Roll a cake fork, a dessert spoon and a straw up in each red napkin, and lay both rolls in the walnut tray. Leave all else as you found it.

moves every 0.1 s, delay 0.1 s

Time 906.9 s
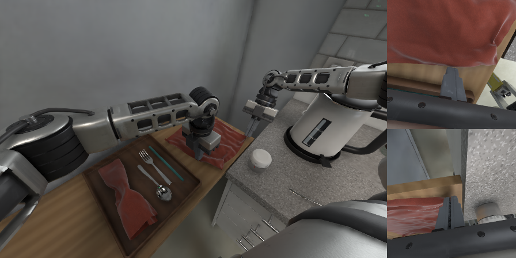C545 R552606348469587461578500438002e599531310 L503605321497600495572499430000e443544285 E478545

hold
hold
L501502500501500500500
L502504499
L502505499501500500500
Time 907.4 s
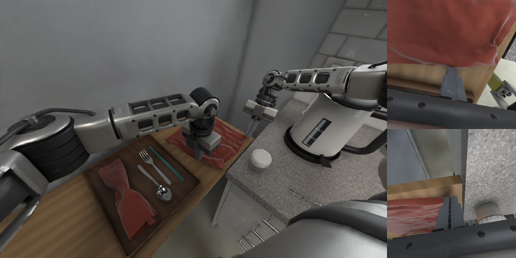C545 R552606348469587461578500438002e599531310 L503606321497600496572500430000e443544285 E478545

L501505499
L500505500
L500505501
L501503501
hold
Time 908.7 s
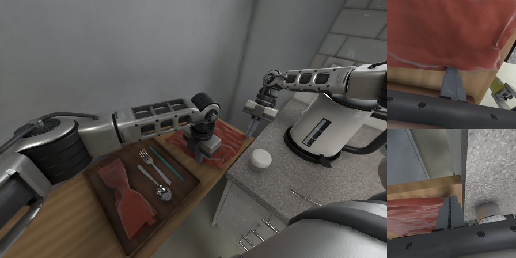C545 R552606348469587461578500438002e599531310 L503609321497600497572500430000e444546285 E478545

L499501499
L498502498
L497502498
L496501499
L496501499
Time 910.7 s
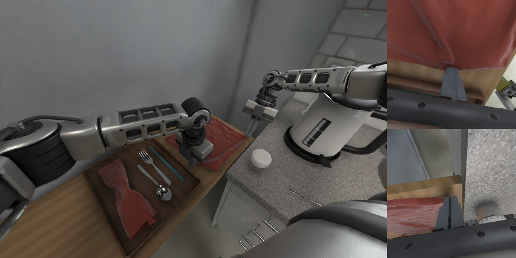C545 R552606348469587461578500438002e599531310 L498610318497600497572500430000e437546284 E478545

hold
R500502500 L500492499500500501514
R500504500500500500516 L500483498500501501508
L499479497501501499500
L496480496502500498500
L492481494502500498500
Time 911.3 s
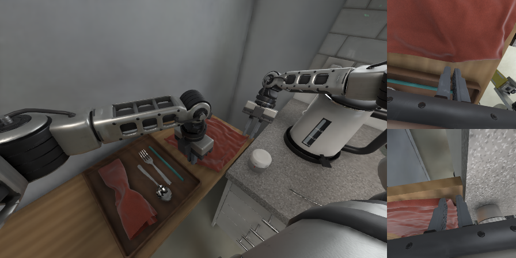C545 R552607348469587461578500438018e599532310 L497602316498600499571501430006e434542284 E478545

L491483494501500498500
L494490496
hold
R500500500 L501499500500500500500
hold
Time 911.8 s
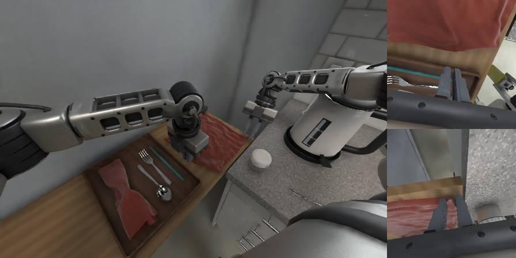C545 R552607348469587461578500438018e599532310 L494597315499600500571500430006e429540284 E478545

R500499500 L499500500
R500493501501501499500 L495498499
R500487502502503498500 L490495497501500499504
R500483503503505497500 L482491494
R499481504504507496504 L475489492502500498508
R495482503504510495500 L471487490502500498500
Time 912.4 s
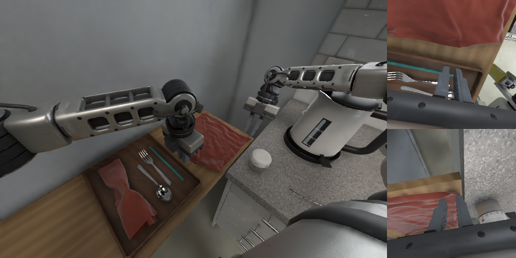C545 R552602349470589466575500434018e602529307 L488594313501600501571500430014e420539281 E478545

R490484500504512494497 L469487488502500498503
R486486498504513494500 L467488487502500498500
R483487496504513494500 L466490486502500498503
R480488493504513495500 L466492485501500498500
R479489492504513495500 L466494484501500498500
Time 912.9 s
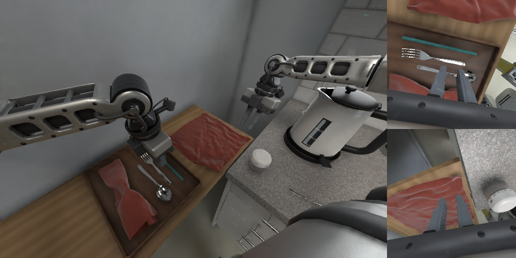C545 R545593348474594480557498418018e604526304 L471588306505600506571500430020e401536271 E478545

R477492492504514494500 L466497484
R475496491504514494505e493491506 L466499484
R475498491503513495500 L466499483500500500500
R476498491502513496500 L467498482500500500503
R476499491501514496497 L467498482500500500500
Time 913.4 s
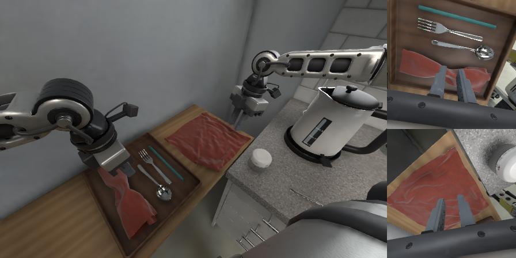C545 R533590343480598492535500406023e601522307 L452586297507599507571500430020e385536254 E478545

R476499491500515497500 L467499482
R475500492499515497500 L467499482500500500500
R474500492499515497500 L468498481
R472500490500515497500 L467499481500500500500
R471499488500515497500 L465500481500500500505
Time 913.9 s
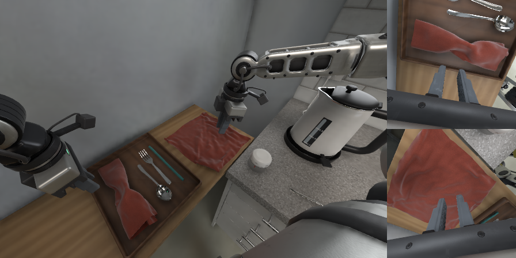C545 R519589338485599497508498400020e591519315 L434585286507599508571500430023e375535232 E478545

R471499487500515498500 L466500481
R471500487500515498500e473489513 L468500481500500499500
R472500488500514497500 L471500483
R472500488500514497504 L474500485
R471500488499515497500 L481500488500500500500
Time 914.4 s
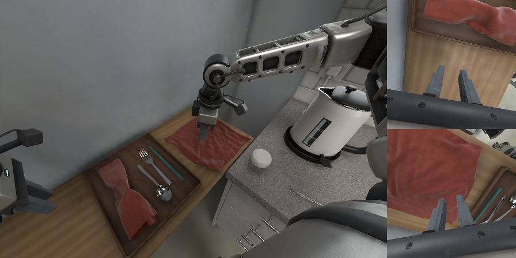C545 R503590332490600501480499402023e575514322 L417585277509599508571500430028e372534210 E478545

R471500487499515497497 L488500491501500500503
R471500486500515497500 L494500496
R471500486500515498500 L498500499500500500495
R471503486500514498500
R471506485499513498500e463497502
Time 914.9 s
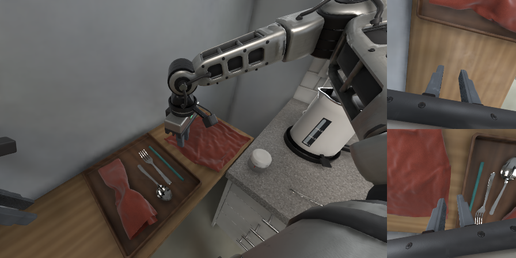C545 R487590324496600502453500412021e555512326 L412585273509599509571500430026e372533205 E478545

R471510483499513498500
R471513483499512499500
R472516484499511499500
R474516486499510500500 L500500500
R480513489500507500500
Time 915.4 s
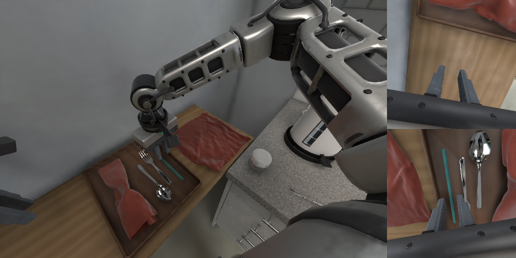C545 R471596315500600500435500424021e536515325 L412585273509599509571500430026e372533205 E478545

R487508492500505500500
R494504496
hold
R500500500500500500500
hold
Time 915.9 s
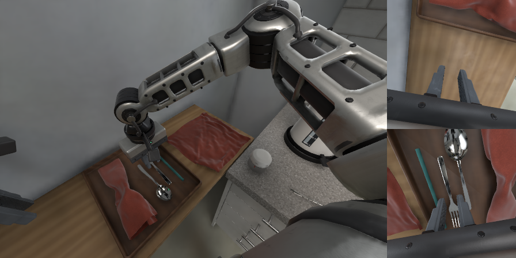C545 R466600312500600500430500429021e532516325 L412585273509599509571500430026e372533205 E478545

hold
R501502501
R501504502
R501506503
R501508503
R500510502
R500510501
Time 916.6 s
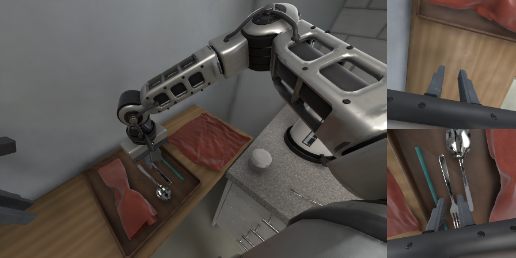C545 R467603313500600500430500429021e531518325 L412585273509599509571500430026e372533205 E478545

R500510500
R499510500
R499508500
R500505500
hold
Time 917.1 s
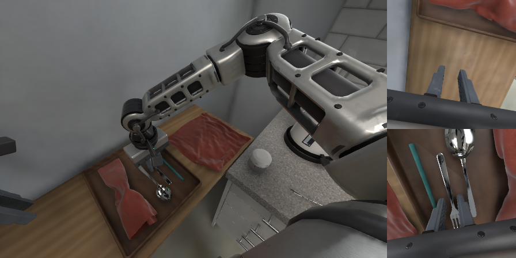C545 R467608314500600500430500429021e530521325 L412585273509599509571500430026e372533205 E478545

hold
R500500500
hold
R500500500500499500479
hold
hold
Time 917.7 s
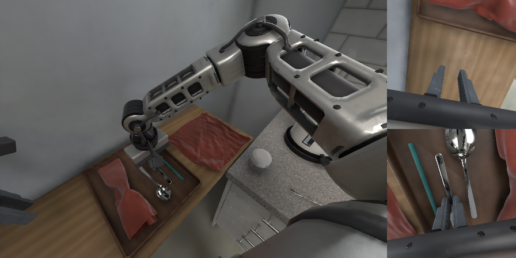C545 R467608314500600500430500428007e530521325 L412585273509599509571500430026e372533205 E478545

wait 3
R500495500
R500488500500501500500
R501481501
R503479502500501500500
R505483505500507500500
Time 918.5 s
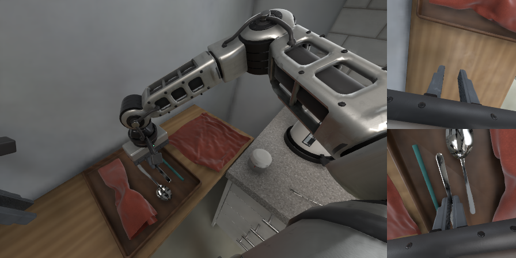C545 R467602314500600500430500429007e533517325 L412585273509599509571500430026e372533205 E478545

R508489507500513500500
R512493509500515499500
R515494512500515499500e515491501
R518495513500515500500e518492501
R520496513500515500500e521494501
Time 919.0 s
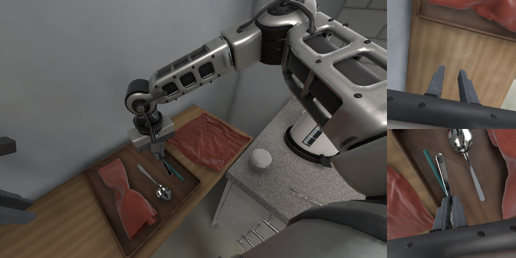C545 R473597319500600500415500448007e540513326 L412585273509599509571500430026e372533205 E478545

R520497514500515500500
R519498514500515500500
R517499512500515500500
R516499511500515500500
R515499511500515499500
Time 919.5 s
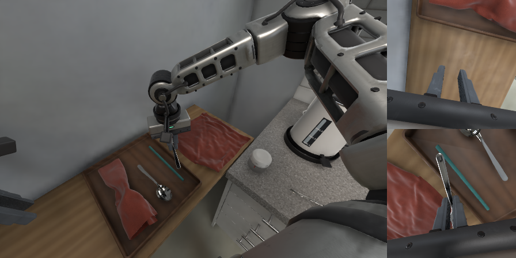C545 R483596326500600500403500474007e550512326 L412585273509599509571500430026e372533205 E478545

R515500511500515499500
R516500511500515500500
R516501510500515500500
R516502509500515500500 L500500500
R515502509500515500500
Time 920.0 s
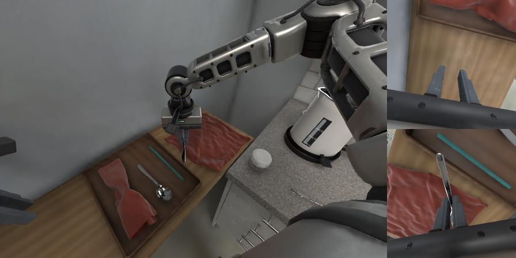C545 R492596332500600500400500503007e558512325 L412585273509599509571500430026e372533205 E478545

R515501508500515500500
R516501508500515500500
R516502508500515500500e512497497
R515502508500515500500
R515502508500515499500
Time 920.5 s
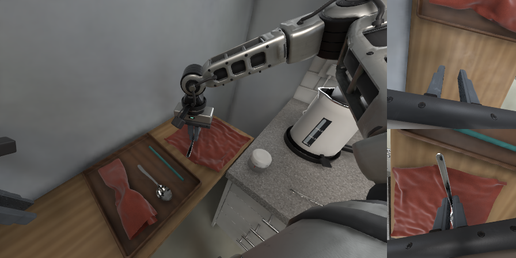C545 R500597336500600500405500532007e565512324 L412585273509599509571500430026e372533205 E478545

R516502509501515500500e514507498
R516503509501515500500e517511498
R516505508500515500500
R517508508500515500500
R518512507500514500500
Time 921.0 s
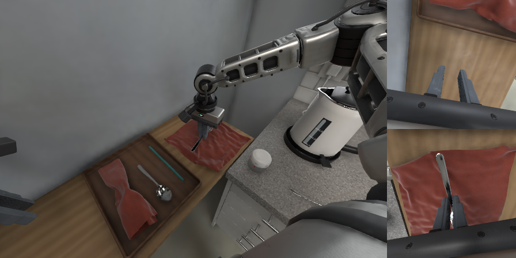C545 R509599341500600500418500557007e573515323 L412585273509599509571500430026e372533205 E478545

R513515504500512500500e509513499
R508516501500509500500e507516500
R503515500500505500500e503512501
R501512500
R500507499
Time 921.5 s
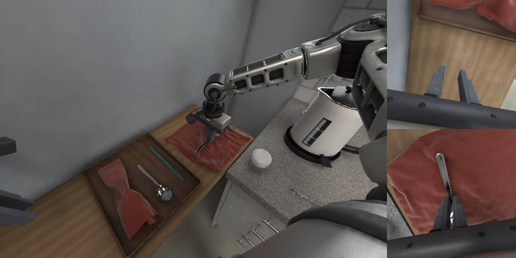C545 R514607342500600500429500570007e576522323 L412585273509599509571500430026e372533205 E478545

hold
hold
hold
R499499500500500500515
R499499500500500500511
R500500501
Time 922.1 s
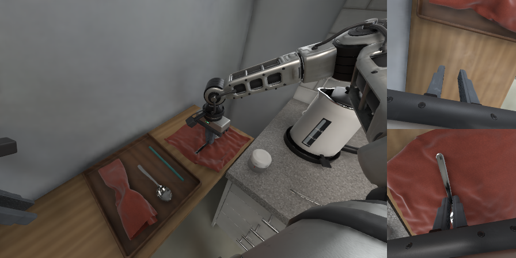C545 R514608342500600500429500570022e576522323 L412585273509599509571500430026e372533205 E478545

hold
hold
hold
hold
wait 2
R500493500
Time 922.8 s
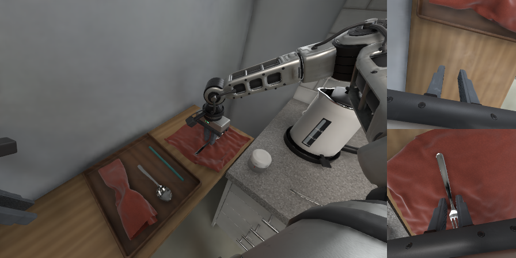C545 R514608342500600500429500570018e576522323 L412585273509599509571500430026e372533205 E478545

R500486500
R500482499500498500500
R500483498500495499500
R498486497500491499500
R494489495500487500504
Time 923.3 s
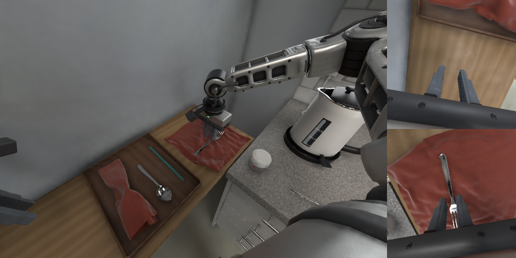C545 R514601342501600500425500566018e578519322 L412585273509599509571500430026e372533205 E478545

R491491492500485500500
R489494489500485500500
R487495487500485500497
R485494486500485500500
R483494486500486500508
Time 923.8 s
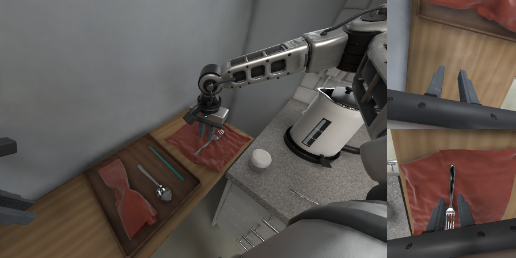C545 R508597336500600500410500543019e574517323 L412585273509599509571500430026e372533205 E478545

R483495486500486500500
R484497487500486500500
R484499487499485500500e486495503
R484500487499485500500
R485500487500486500500
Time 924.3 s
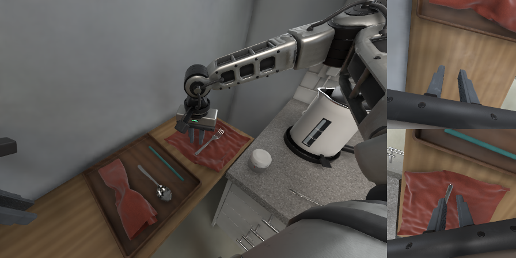C545 R499595329501600500401501516020e566515325 L412585273509599509571500430026e372533205 E478545

R486500486500486500500
R486501486500485500504
R486501487500485501500
R485501487500486501497
R485501487500486500500
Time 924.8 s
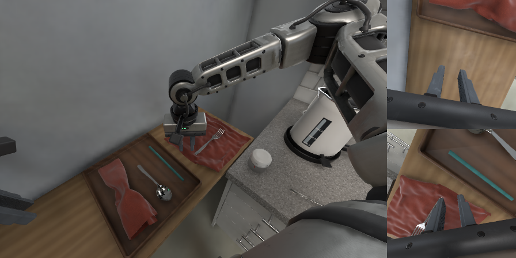C545 R492595321500600500401500489024e558515326 L412585273509599509571500430026e372533205 E478545

R485500487500485500500
R485500487500485500500
R486501486500486500500
R486501486500486500500
R485501486500485500500
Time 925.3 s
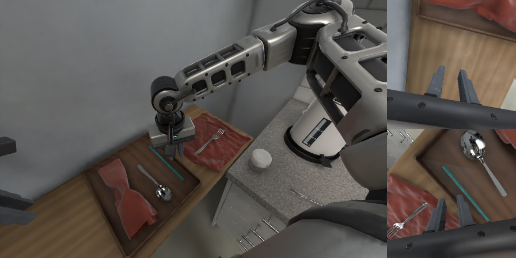C545 R483595314500600500407500462021e549515327 L412585273509599509571500430026e372533205 E478545

R484501486500485500500
R483501486500486500500
R484501486500486500500
R486503486500486500500
R487508487500487501500e483503498
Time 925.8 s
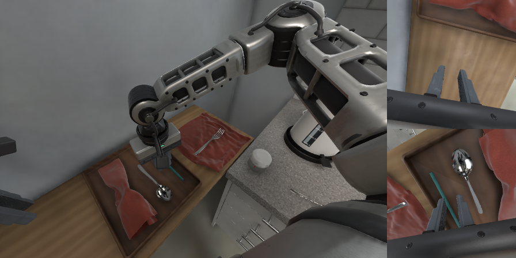C545 R475596306501600501422501438021e538517326 L412585273509599509571500430026e372533205 E478545

R488512489499488501500e484505498
R491512492499491500500
R494510495500494500500
R497506498
R499502499
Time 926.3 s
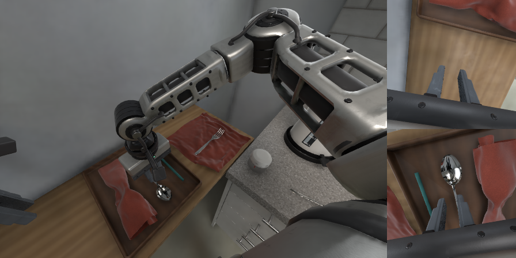C545 R470601302500600500434500425021e532519326 L412585273509599509571500430026e372533205 E478545

hold
hold
R499500499
R498502498
R497504497
R497507497500501500500
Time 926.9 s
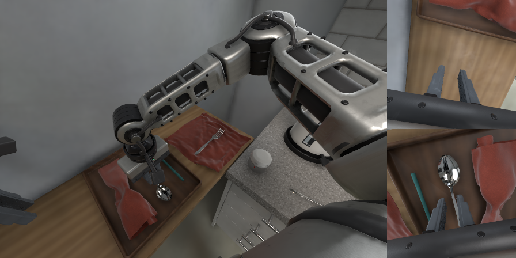C545 R469602301500600500434500425021e531520325 L412585273509599509571500430026e372533205 E478545

R498508498
R498509499
R499509499
R499508499
R499506499
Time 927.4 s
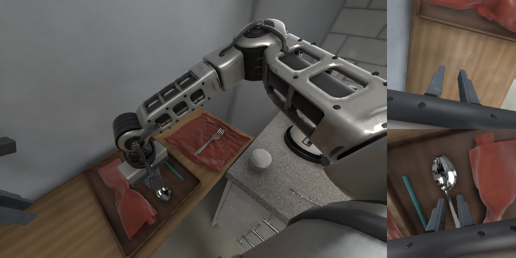C545 R468607300500600500433500426021e529523325 L412585273509599509571500430026e372533205 E478545

R500505499
R500503500
hold
hold
hold
R500499500500500500479
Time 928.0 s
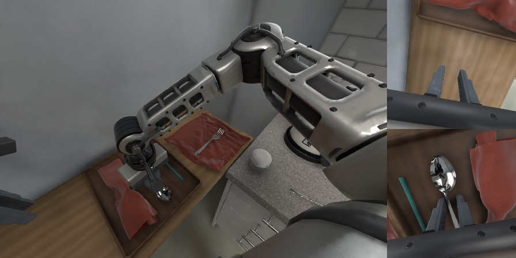C545 R468608300500600500433500426021e528524325 L412585273509599509571500430026e372533205 E478545

hold
R500500500
hold
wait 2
R500494500
R500488501
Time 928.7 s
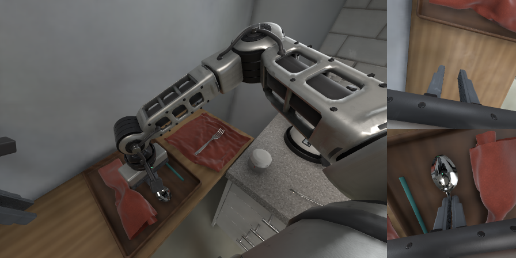C545 R468607300500600500433500426005e529523325 L412585273509599509571500430026e372533205 E478545

R502482501
R504480502
R506484505500495500500
R509490508500488499500
R513492512500486499500
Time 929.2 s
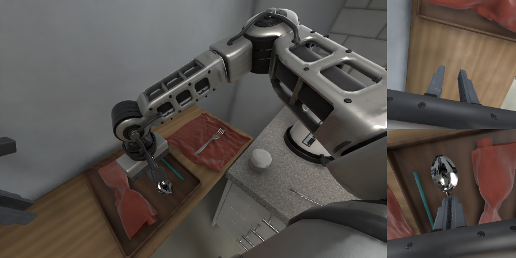C545 R470599302500600500439500420005e533518326 L412585273509599509571500430026e372533205 E478545

R516493516500486500500
R518494520500485500500
R519496521500485500500
R520497521500486500500
R521497521500486500500
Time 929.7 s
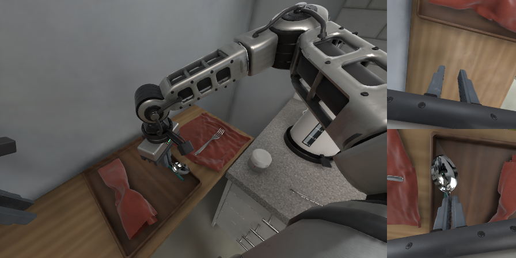C545 R480596312500600500463500407005e547517327 L412585273509599509571500430026e372533205 E478545

R521498520500485499500
R520499518500485499500
R519499517500486500500e521498498
R518499516500486500500
R516499516500485500500
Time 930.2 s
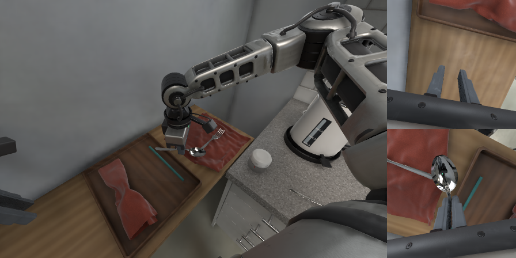C545 R491595322500600500490500400005e559517327 L412585273509599509571500430026e372533205 E478545

R515499517500485500500
R516500517500485500500
R517501516500486500500
R517502516500486500500
R516503515500485499500
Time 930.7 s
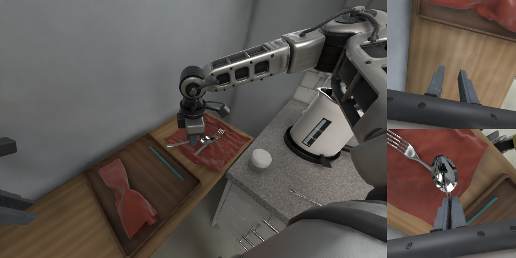C545 R500595331500600500518500402005e569519325 L412585273509599509571500430026e372533205 E478545

R516503515500485499500
R515502515500486500500
R515502515500486500500
R515502515500485500500
R516503515500485500500
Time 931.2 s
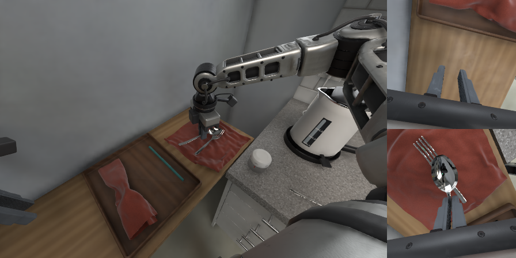C545 R508597339500600500545500411005e575521323 L412585273509599509571500430026e372533205 E478545

R516504514501486500500e510500496
R515507513501487500500
R513510512500488500500
R510512509500491500500
R507509507500494500500
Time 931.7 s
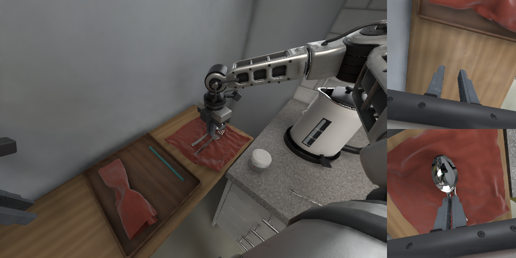C545 R516601346500600500564500423005e580523321 L412585273509599509571500430026e372533205 E478545

R503505503
hold
R500500500
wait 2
R500502499
R500504499
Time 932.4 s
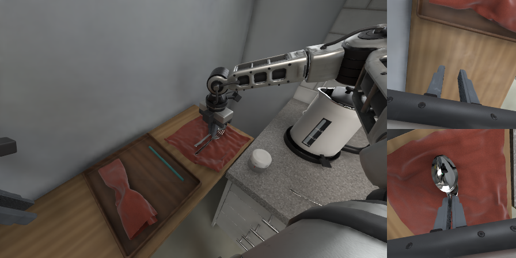C545 R517603347500600500566500425005e580524322 L412585273509599509571500430026e372533205 E478545

R499504499
R499504499500499500500
R499504498
R500505498
R500505499
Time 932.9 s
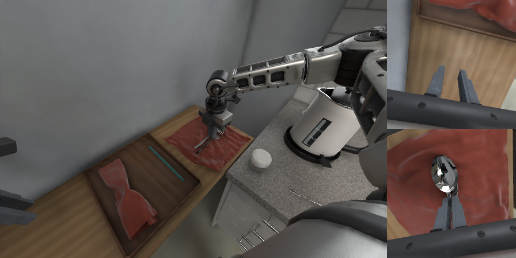C545 R516605346500600500567500426005e579525322 L412585273509599509571500430026e372533205 E478545

R500505500
hold
R500500500
hold
hold
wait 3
